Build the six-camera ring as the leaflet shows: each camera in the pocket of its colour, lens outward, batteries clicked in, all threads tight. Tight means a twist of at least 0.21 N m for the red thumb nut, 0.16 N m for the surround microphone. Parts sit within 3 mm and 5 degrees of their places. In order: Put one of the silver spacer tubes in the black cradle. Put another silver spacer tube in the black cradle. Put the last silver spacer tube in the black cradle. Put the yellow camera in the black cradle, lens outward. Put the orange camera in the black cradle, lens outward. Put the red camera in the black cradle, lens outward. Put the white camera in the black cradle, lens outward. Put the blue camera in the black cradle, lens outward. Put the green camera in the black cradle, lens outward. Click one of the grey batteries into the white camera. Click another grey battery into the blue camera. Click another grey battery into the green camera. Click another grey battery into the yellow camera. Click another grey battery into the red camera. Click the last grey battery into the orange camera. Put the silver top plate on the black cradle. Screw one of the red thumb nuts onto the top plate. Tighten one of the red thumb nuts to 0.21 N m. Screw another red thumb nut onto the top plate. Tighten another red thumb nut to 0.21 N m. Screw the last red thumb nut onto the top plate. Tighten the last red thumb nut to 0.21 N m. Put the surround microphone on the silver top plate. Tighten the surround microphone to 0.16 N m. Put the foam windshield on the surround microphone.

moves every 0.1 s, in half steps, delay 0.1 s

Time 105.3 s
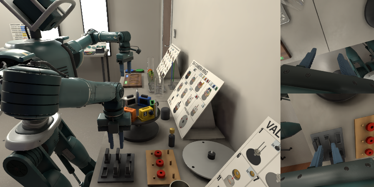C522 R477607394500600500600500502024e454526327 L477577527500600500451500413062e419526575

R500532500
R500528500
R500516500
hold
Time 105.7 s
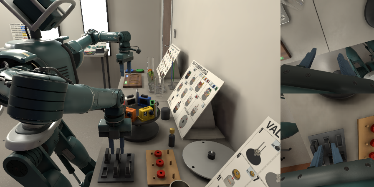C522 R477614394500600500600500502024e456529328 L477577527500600500451500413062e419526575

hold
R500500500500500500476
hold
hold
hold
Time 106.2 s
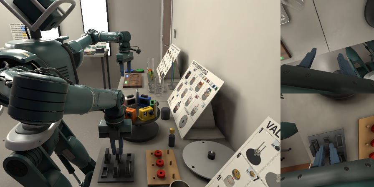C522 R477614394500600500600500502011e456529328 L477577527500600500451500413062e419526575

hold
hold
R500486500
R502468500
R506438502e488470498
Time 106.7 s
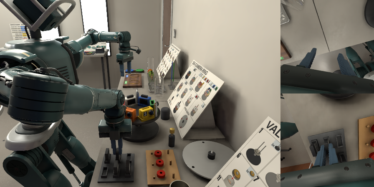C522 R477613394500600500600500502010e456529328 L477577527500600500451500413062e419526575

R512412508e488456502
R526396528e504448518
R537396551e525446540
R547406571
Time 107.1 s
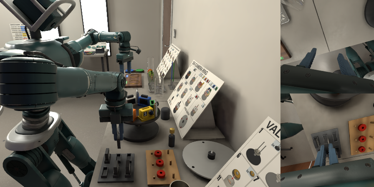C522 R480596397501600500600499502010e454521329 L477577527500600500451500413062e419526575

R555420581
R561436591
R566450597
R568462601
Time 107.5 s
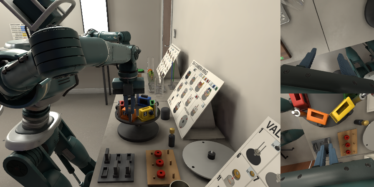C522 R491579413500600500600500502010e464511344 L477577527500600500451500413062e419526575

R570472601e544488607
R568484599e538496609
R565496593
R551508575
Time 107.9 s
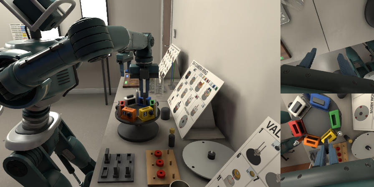C522 R505572434500600500600500502010e474509366 L477577527500600500451500413062e419526575

R537518555
R520524530
R506524512
R500516502
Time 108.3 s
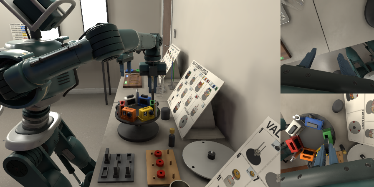C522 R513575446500600500600500502010e478513380 L477577527500600500451500413062e419526575

R500506500
hold
hold
R498506502
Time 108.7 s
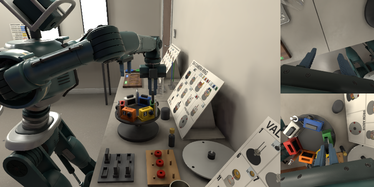C522 R513577447500600500600500502010e478514381 L477577527500600500451500413062e419526575

R496510504500498500500
R496512504
R498512502
R500514500
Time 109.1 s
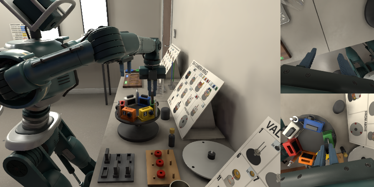C522 R512579448500600500600500503010e478514381 L477577527500600500451500413062e419526575

R502512498
R500512498
R500504500
hold
